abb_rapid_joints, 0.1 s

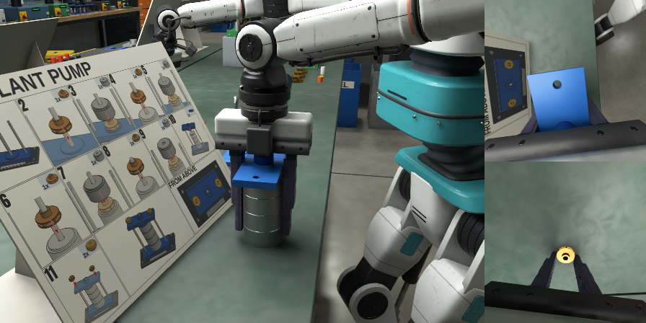R joints 87 46 -97 47 -95 71 -139, 628 -505 17, 20 -15 -97, 62 79 0, 41. L joints 101 51 -112 99 -85 76 -66, 475 272 26, 0 0 -100, -92 38 0, 58. Torso joints 355. Base. Camera 613 889 363, -16 -92 -36, -98 17 0
T_ROB_R: MoveAbsJ [87.2,46.0,-96.7,47.1,-94.9,71.2,-139.0], vmax, fine, tool0;
T_ROB_R: g_MoveTo 40.6;
T_ROB_L: MoveAbsJ [101.4,50.8,-111.6,98.9,-84.6,76.4,-66.3], vmax, fine, tool0;
T_ROB_L: g_MoveTo 57.9;
Set_torso [355.0];
Set_base [0.0,0.0,0.0];

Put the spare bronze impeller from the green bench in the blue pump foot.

T_ROB_R: MoveAbsJ [87.3,46.3,-96.7,47.7,-95.0,71.3,-138.7], vmax, fine, tool0;
T_ROB_R: g_MoveTo 30.6;
T_ROB_L: MoveAbsJ [101.6,50.8,-111.5,99.0,-84.4,76.7,-66.2], vmax, fine, tool0;
T_ROB_L: g_MoveTo 47.8;
Set_base [-0.1,0.0,0.0];
